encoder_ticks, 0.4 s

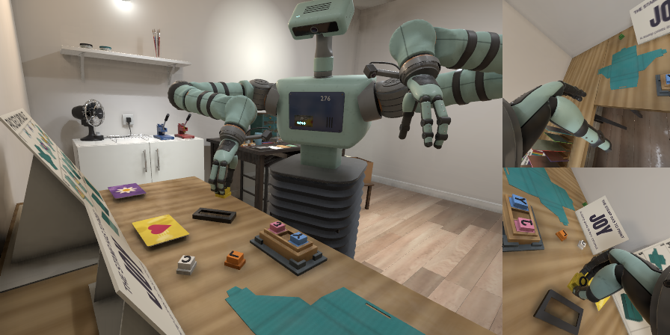R joints 87 50 -78 114 74 -92 107, 520 -80 96, 1 -6 -100, 99 14 0, 20, tips 13 22 104, 18 56 105, 3 55 106. L joints 73 90 -42 135 111 -119 128, 440 291 241, 0 0 -100, -90 -43 0, 81, tips 13 10 103, 18 -89 104, 3 -90 105. Torso joints 205. Base. Camera 992 273 290, -84 -49 -24, -51 86 3
3032,2620,1165,3345,2892,1005,3265,20,13,22,104,18,56,105,3,55,106,2882,3067,1574,3585,3316,698,3503,81,13,10,103,18,-89,104,3,-90,105,205,0,0,2048

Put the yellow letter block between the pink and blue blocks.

3149,2290,1116,3036,3047,784,3573,6,13,28,103,18,53,105,3,53,105,2882,3068,1575,3586,3316,700,3503,81,13,10,103,18,-89,104,3,-90,105,205,0,0,2048
